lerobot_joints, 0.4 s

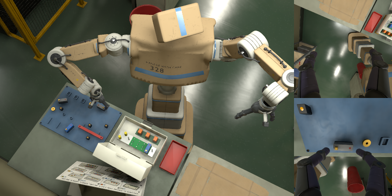R joints 78 80 -123 132 -54 -30 -112, 163 -404 52, 0 0 -100, -43 -90 0, 65, tips 0 -41 145, 0 41 146. L joints 154 3 141 69 85 76 -42, 378 373 517, 0 0 -100, 0 -100 0, 126, tips 0 75 146, 0 -74 147. Torso joints 651. Base. Camera 882 -37 1718, -43 -5 -90, -8 100 -1
{"right_j1.pos": 77.9, "right_j2.pos": 79.9, "right_j3.pos": -123.5, "right_j4.pos": 132.0, "right_j5.pos": -54.2, "right_j6.pos": -30.4, "right_j7.pos": -112.1, "right_grip.pos": 52, "right_thumb_x.pos": 0.0, "right_thumb_y.pos": -41.4, "right_thumb_z.pos": 145.5, "right_index_x.pos": 0.0, "right_index_y.pos": 40.7, "right_index_z.pos": 146.3, "left_j1.pos": 154.4, "left_j2.pos": 2.5, "left_j3.pos": 141.0, "left_j4.pos": 69.4, "left_j5.pos": 85.0, "left_j6.pos": 75.9, "left_j7.pos": -41.9, "left_grip.pos": 100, "left_thumb_x.pos": 0.0, "left_thumb_y.pos": 74.5, "left_thumb_z.pos": 146.0, "left_index_x.pos": 0.0, "left_index_y.pos": -74.1, "left_index_z.pos": 146.5, "t1.pos": 651.4, "forward.pos": 0.0, "left.pos": 0.0, "turn_left.pos": 0.0}

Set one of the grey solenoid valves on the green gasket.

{"right_j1.pos": 72.9, "right_j2.pos": 77.3, "right_j3.pos": -124.6, "right_j4.pos": 127.2, "right_j5.pos": -46.6, "right_j6.pos": -31.8, "right_j7.pos": -116.5, "right_grip.pos": 28, "right_thumb_x.pos": 0.0, "right_thumb_y.pos": -30.2, "right_thumb_z.pos": 145.0, "right_index_x.pos": 0.0, "right_index_y.pos": 26.3, "right_index_z.pos": 144.8, "left_j1.pos": 154.5, "left_j2.pos": 2.5, "left_j3.pos": 141.0, "left_j4.pos": 69.4, "left_j5.pos": 85.1, "left_j6.pos": 75.8, "left_j7.pos": -42.0, "left_grip.pos": 100, "left_thumb_x.pos": 0.0, "left_thumb_y.pos": 74.5, "left_thumb_z.pos": 146.0, "left_index_x.pos": 0.0, "left_index_y.pos": -74.1, "left_index_z.pos": 146.5, "t1.pos": 651.4, "forward.pos": 0.0, "left.pos": 0.0, "turn_left.pos": 0.0}
